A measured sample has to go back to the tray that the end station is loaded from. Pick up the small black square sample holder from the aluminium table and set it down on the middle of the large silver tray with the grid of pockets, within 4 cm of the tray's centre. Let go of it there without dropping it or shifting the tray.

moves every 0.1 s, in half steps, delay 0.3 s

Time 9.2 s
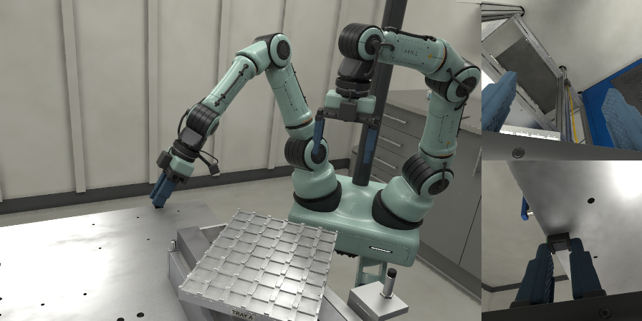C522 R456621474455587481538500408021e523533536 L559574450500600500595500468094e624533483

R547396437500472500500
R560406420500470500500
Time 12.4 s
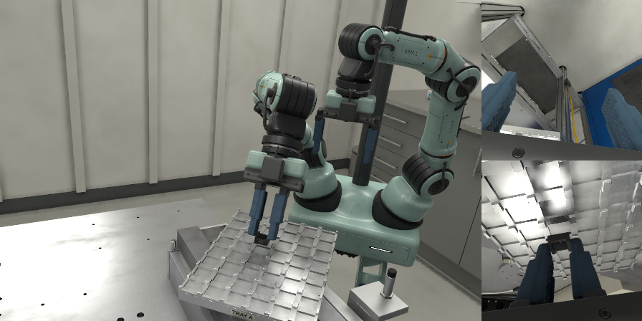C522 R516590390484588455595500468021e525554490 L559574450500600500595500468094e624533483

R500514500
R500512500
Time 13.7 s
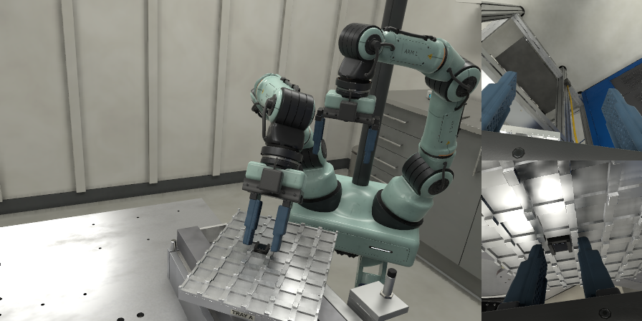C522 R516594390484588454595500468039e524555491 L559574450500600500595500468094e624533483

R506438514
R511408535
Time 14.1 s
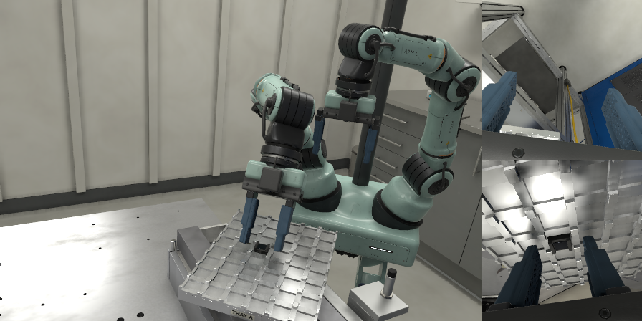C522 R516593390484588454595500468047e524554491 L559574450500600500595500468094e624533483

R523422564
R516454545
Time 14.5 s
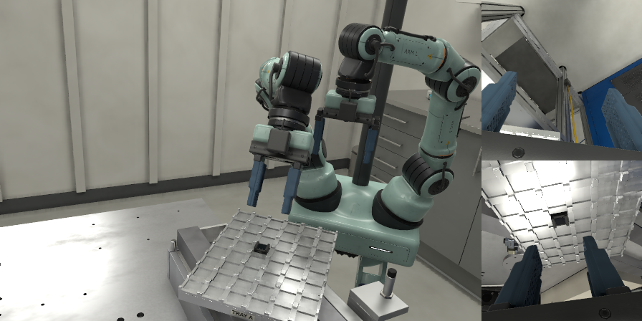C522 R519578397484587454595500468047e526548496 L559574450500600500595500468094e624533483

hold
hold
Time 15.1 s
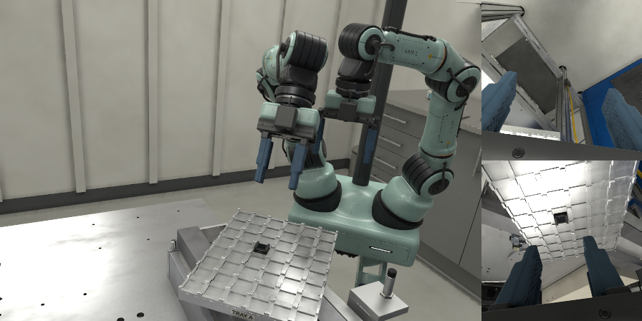C522 R521572403484587454595500468047e527545500 L559574450500600500595500468094e624533483

hold
hold
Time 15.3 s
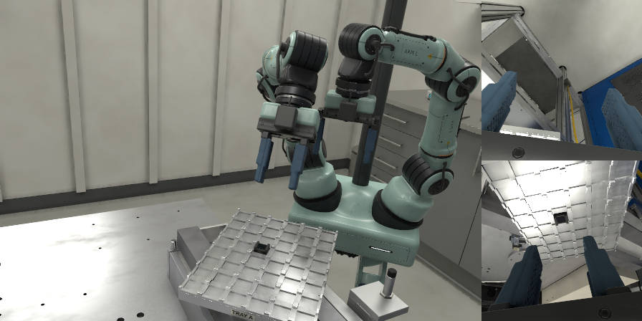C522 R521572403484587454595500468047e527545500 L559574450500600500595500468094e624533483

hold
hold
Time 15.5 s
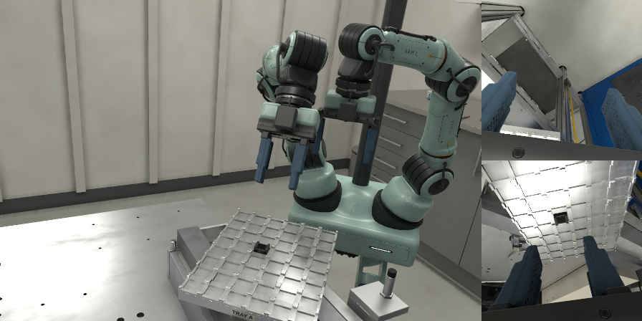C522 R521572403484587454595500468047e527545500 L559574450500600500595500468094e624533483

done
